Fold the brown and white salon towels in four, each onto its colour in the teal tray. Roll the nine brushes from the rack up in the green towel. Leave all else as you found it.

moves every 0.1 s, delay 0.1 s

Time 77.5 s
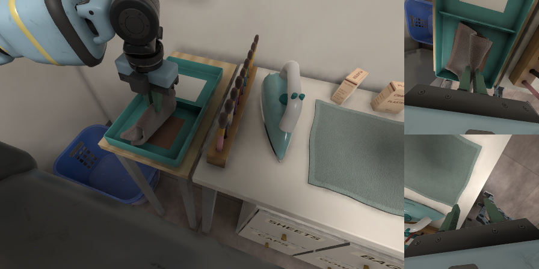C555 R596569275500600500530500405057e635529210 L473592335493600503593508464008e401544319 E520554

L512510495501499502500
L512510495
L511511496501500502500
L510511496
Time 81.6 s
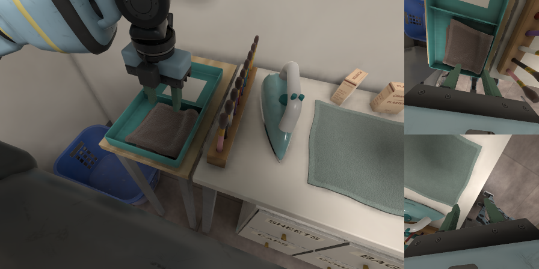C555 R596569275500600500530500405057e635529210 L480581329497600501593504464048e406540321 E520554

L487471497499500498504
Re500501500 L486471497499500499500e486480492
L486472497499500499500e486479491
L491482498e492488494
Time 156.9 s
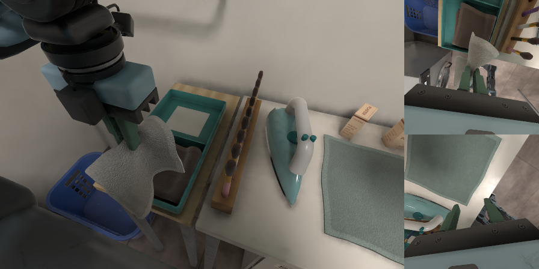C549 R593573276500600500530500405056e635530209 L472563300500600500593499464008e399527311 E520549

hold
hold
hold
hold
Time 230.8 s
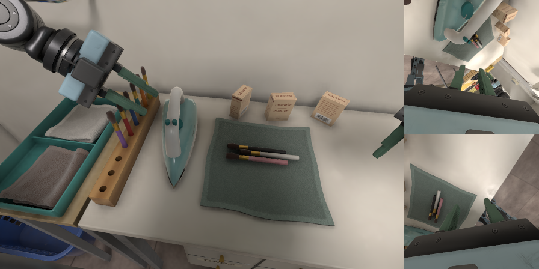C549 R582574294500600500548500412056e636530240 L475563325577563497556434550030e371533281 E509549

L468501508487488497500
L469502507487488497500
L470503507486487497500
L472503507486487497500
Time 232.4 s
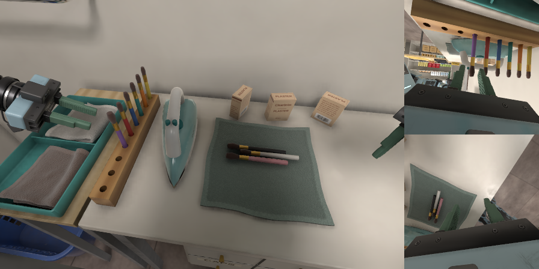C549 R582574294500600500548500412056e636530240 L439583333588548503502490600030e359545263 E509549

L508523502493496499500
L509515501496498500500
L509511500499499500500
L509508500
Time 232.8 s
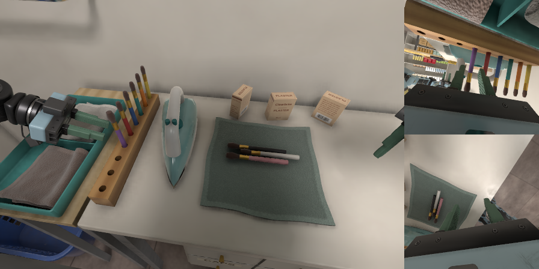C549 R582573294500600500548500412056e636529239 L442593334588547503497500600030e360545266 E509549

L509507500
L510506500
L511504500
L512502501
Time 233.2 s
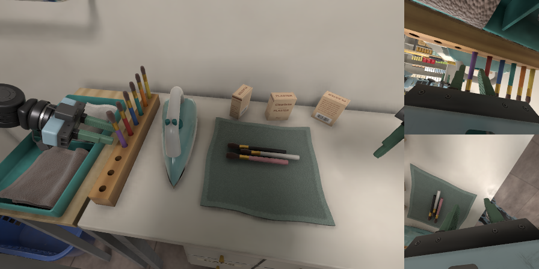C549 R582573294500600500548500412056e636530239 L446596334588547503497500600030e362546268 E509549

L511502501
L507501500
hold
hold
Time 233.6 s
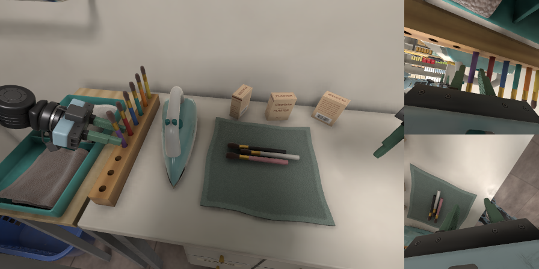C549 R582573294500600500548500412056e636529239 L451597334588547503496500600030e363546271 E509549

hold
L500500500500500500491
hold
hold
hold
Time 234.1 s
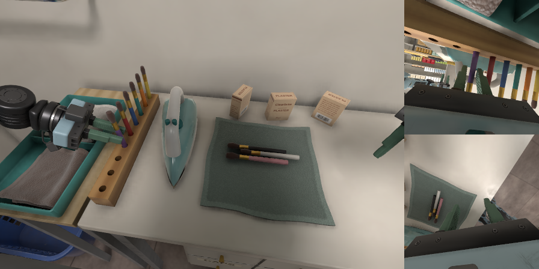C549 R582573294500600500548500413056e636530240 L451597334588547503496500600021e363546271 E509549

L500500500500500500491
hold
hold
hold
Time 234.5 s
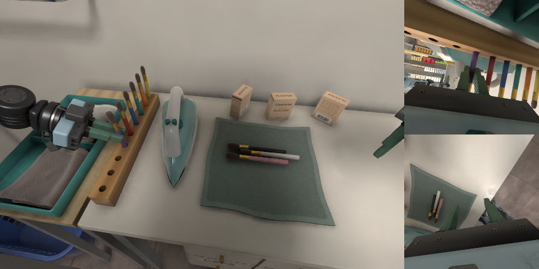C549 R582573294500600500548500412056e636530240 L451597334588547503496500600012e363546271 E509549

L500500500500500500494
hold
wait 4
L500496500
L500491500
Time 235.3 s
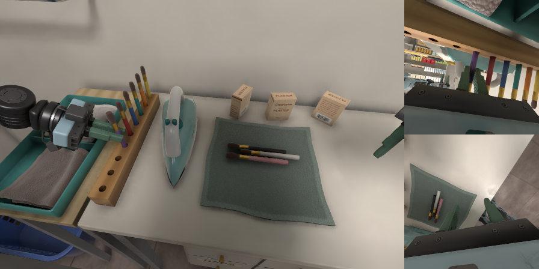C549 R582573294500600500548500412056e636530240 L451597334588547503496500600011e363546271 E509549

L500487500
L500485500
L500483500
L500482500
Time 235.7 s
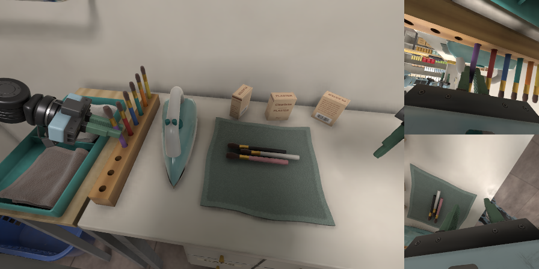C549 R582573294500600500548500412056e636530240 L451592334588547503496499600011e362545270 E509549

L500481500
L500480500
L503475499504503501500
L507471496509506503500
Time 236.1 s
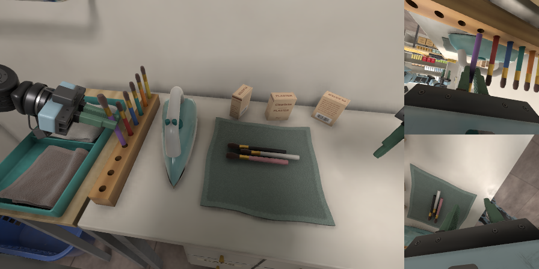C549 R582573294500600500548500412056e636530239 L451583334588547503496499600011e361544268 E509549

L513467494511507504500
L518467492511507504500
L520472493511507504500e504487506
Re500502501 L519479493512507504500
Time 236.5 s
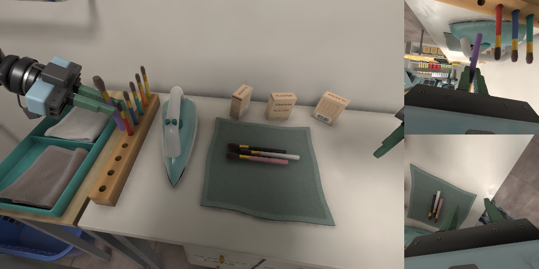C549 R582573294500600500548500412056e636530240 L456570332586551502506485599011e362540269 E509549

L518487494513509503500
L518495494513511502500
L518496494513512502500
L517498494513512503500e508493511
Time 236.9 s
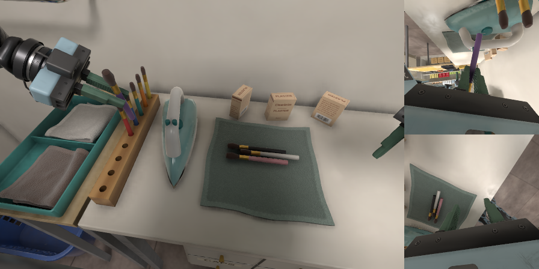C549 R582574294500600500548500412056e636531240 L464564329584554501520467592011e364537273 E509549

L517498495513512503500e508492511
L518498495514512503500e508493511
L518498495514512503500
L518498494513512503500
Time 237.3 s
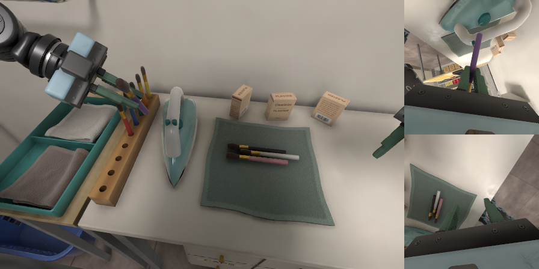C549 R582574294500600500548500412056e636531240 L472563326581558497538451578011e368535278 E509549

L518500494513512502500
L518499495513512502500
L518499495513512503500
L518499495514512503500
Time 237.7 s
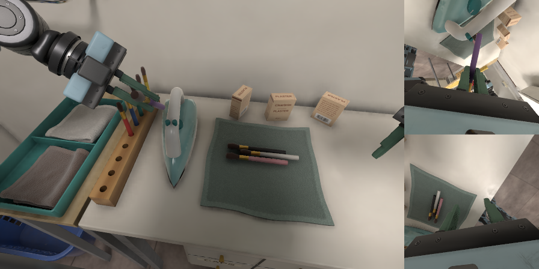C549 R582574294500600500548500412056e636531240 L480563324578562495552438559011e373533283 E509549

L518500496514512502500
L518500496513511502500e513492511
L518500496513511503500e514490511
L518500496514512503500e516492512
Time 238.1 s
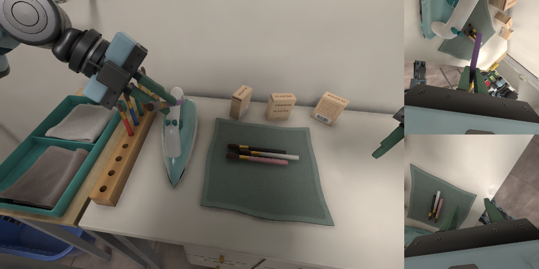C549 R582574294500600500548500413056e636531240 L488563322575566494563431535011e378530289 E509549

L518500496514512503500
L518500497513512503500
L518500498512513502500
L518502498511514502500
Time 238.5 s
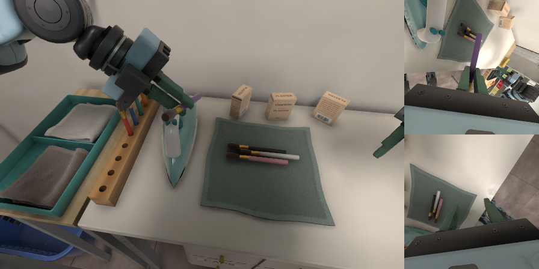C549 R582573294500600500548500412056e636530240 L495562320571570495570429508011e385527293 E509549

L518503499511515502500
L519504501511515502500
L519505503511515502500
L519506503510515502500e522499512
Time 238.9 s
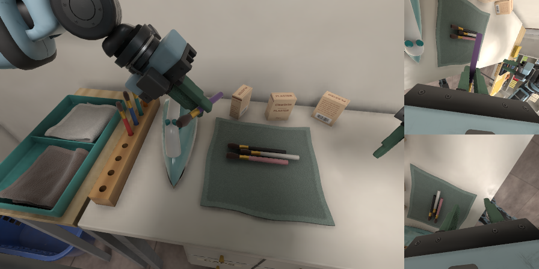C549 R582573294500600500548500412056e636530240 L503563320567573492571433480011e394527299 E509549

L519507504510514502500e523498511
L520508505511514502500
L520509506511515501500
L520509508511515501500
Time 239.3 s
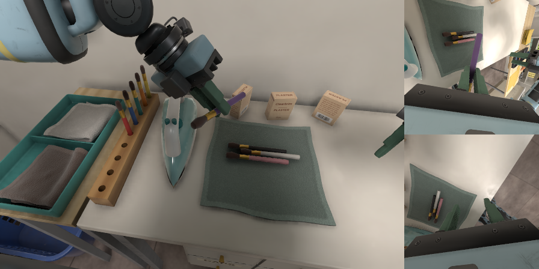C549 R582573294500600500548500413056e636530240 L512566321563577489566440455011e404526304 E509549

L520511510511514502500
L521511510511514502500
L520512511511514502500
L520513512511515502500e528504507
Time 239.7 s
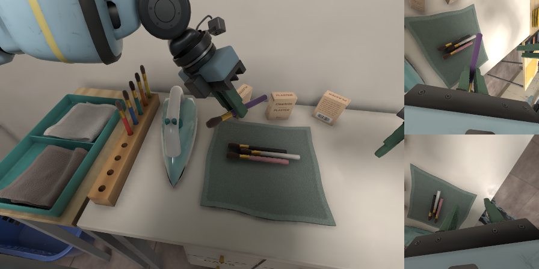C549 R582573294500600500548500412056e636530240 L521570325559580488554451432011e415529308 E509549

L521513513511515502500e529503506
L522514513511514502500
L521515513511514502500
L520514514511515502500
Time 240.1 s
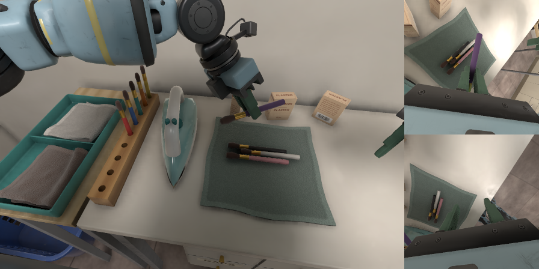C549 R582573294500600500548500412056e636530240 L530576330554584489538464414011e428531311 E509549

L521515514511515502500
L520515513510513502500
L513509509507508501500
L504503503
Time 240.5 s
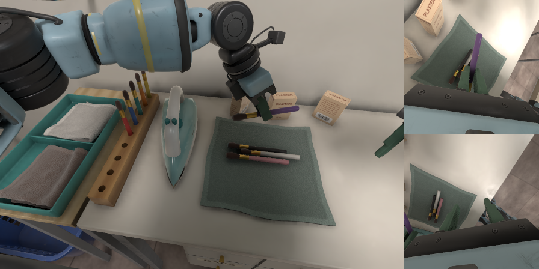C549 R582573294500600500548500412056e636530240 L539582336549587491518480404011e441535312 E509549

hold
hold
hold
hold
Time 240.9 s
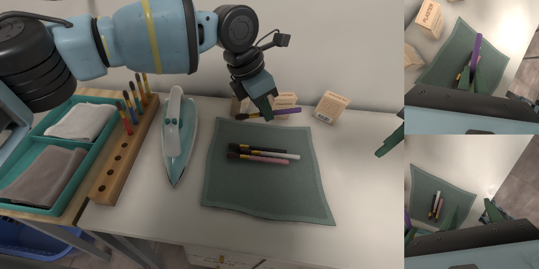C549 R582573294500600500548500413056e636530240 L540583337548587492516482403011e442536312 E509549

L506509502502505500500
L513518504505509500500
L516523504506511500500e519511498
L514521503506511500500
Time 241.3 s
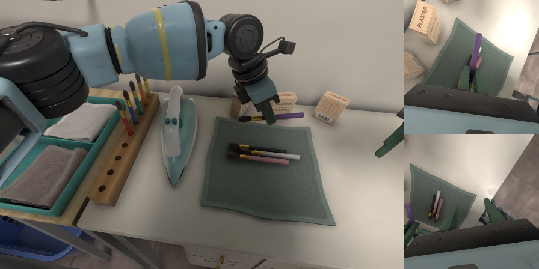C549 R582573294500600500548500412056e636530240 L544588338548587491507486401011e446539312 E509549

L511520503506510500500
L509520502506510500500
L507517502507511500500
L505516501506510500500
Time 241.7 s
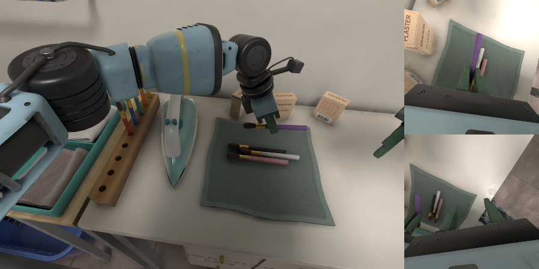C549 R582573294500600500548500412056e636530240 L548598339546588492491495401011e453544311 E509549

L503516500503506500500
L501515501
L499514500
L499513500
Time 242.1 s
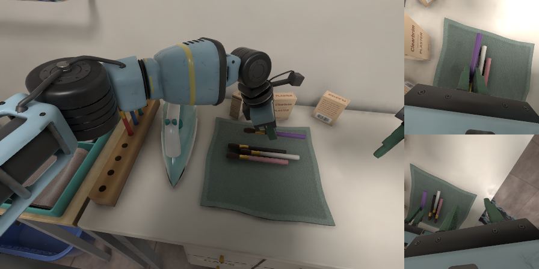C549 R582573294500600500548500413056e636530240 L549604339546589492483499401011e455548310 E509549

L500512500
L500513500e501503499
L500512500
L500509501501500500500
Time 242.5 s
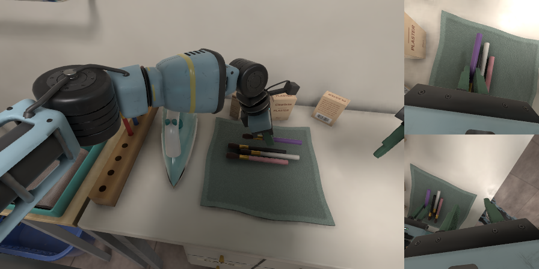C549 R582573294500600500548500412056e636530240 L549610339546589492484499401011e455551310 E509549

L500506500
hold
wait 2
L500500500500500500514
hold
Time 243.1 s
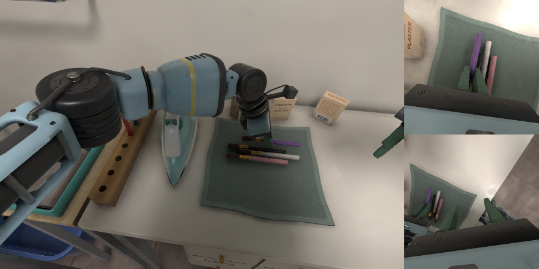C549 R582573294500600500548500412056e636530240 L549612339546589492484500401011e456552310 E509549

L500500500500500500506
hold
L500499500
L500496499
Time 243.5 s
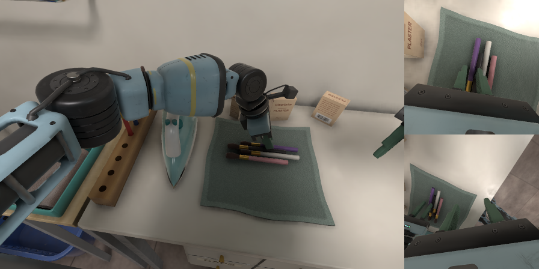C549 R582573294500600500548500412056e636530240 L549612339546589492484500401021e456552310 E509549

L501490499500500500505
L501485500
L500480500
L499477500
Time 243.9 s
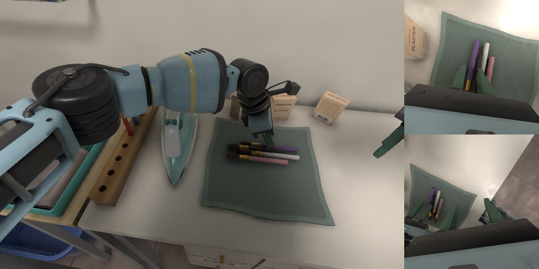C549 R582573294500600500548500412056e636530240 L550608339546589492484500401026e455550310 E509549

L499481500
L500491501
L500498500500500500505
L500500500
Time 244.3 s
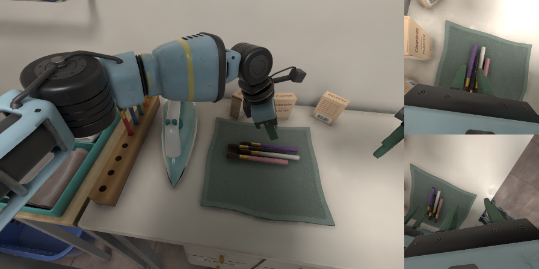C549 R582573294500600500548500412056e636530240 L549601339546589493484500401026e455547310 E509549

hold
L500500500499500500497
hold
L500501500500500500500
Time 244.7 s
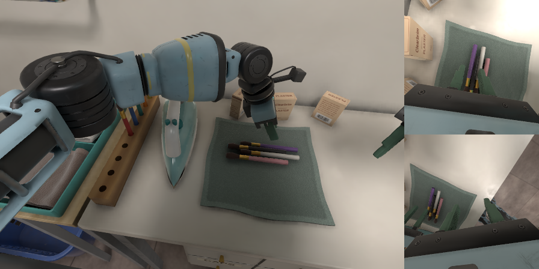C549 R582573294500600500548500412056e636530240 L549601339546589492484500401028e455547310 E509549

hold
L500500500
L496493498498497500500
L487480495495491500500e482485504
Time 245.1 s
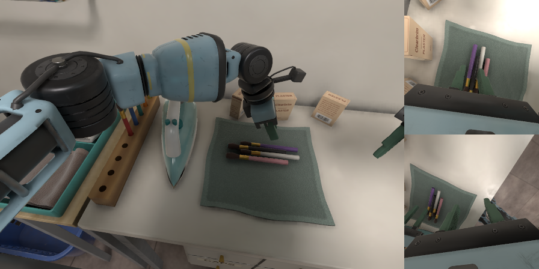C549 R582573294500600500548500412056e636530240 L549601339546589492484500401028e455547310 E509549

L481472494493487500504e474479504
L479470493492486500500e473480503
L480473494492486500500e474484501
L481477495492486500500e475486500
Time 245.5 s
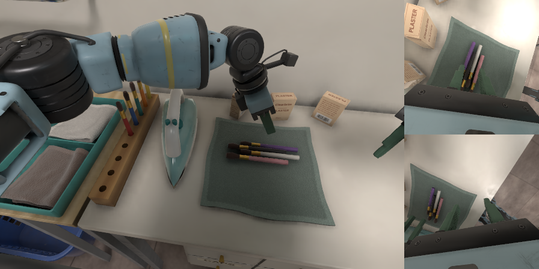C549 R582573294500600500548500413056e636530240 L542591337547588492500491400032e445539312 E509549

L482480495491486499500e477488500
L481485494489485499500
L482483495489485498503
L483484495489485498500
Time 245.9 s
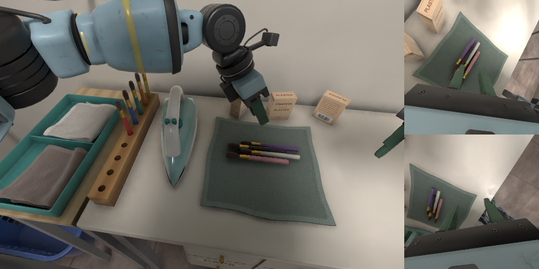C549 R582573294500600500548500413056e636530240 L534581334550586491522477405032e434534312 E509549

L484486495489485498495
L484486495489486498500
L484486495489486498500
L484486495489485498500e478492495
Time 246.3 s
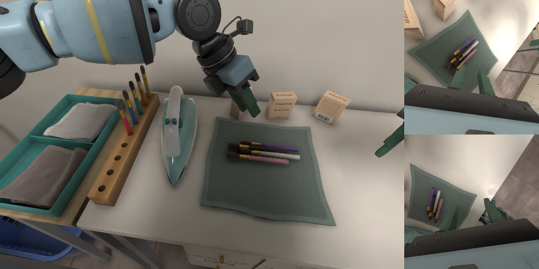C549 R582572294500600500548500412056e636530240 L527575332555583489542462417030e424532311 E509549

L483487496489485498500e478492494
L483488496489485498500e478494493
L484491496489485498500e479498494
L484490496489485498500e479497493
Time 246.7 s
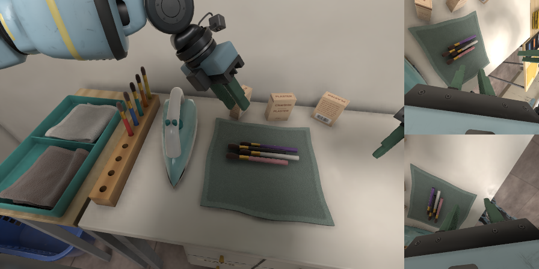C549 R582573294500600500548500413056e636530240 L520570331560579489557448436030e415529309 E509549

L484488497490485498500e480494492
L483492497489486498500e480497492
L483493498489486498500e479498491
L483492500489485498500e479497490
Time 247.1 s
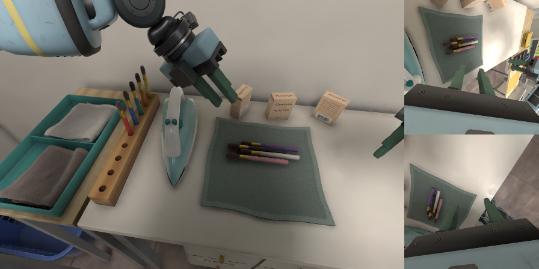C549 R582573294500600500548500412056e636530240 L512566329564576490567438460030e406528305 E509549

L481495500489485498500e480499490
L481495501489485498500
L480497502489485498500
L480498502489485498500
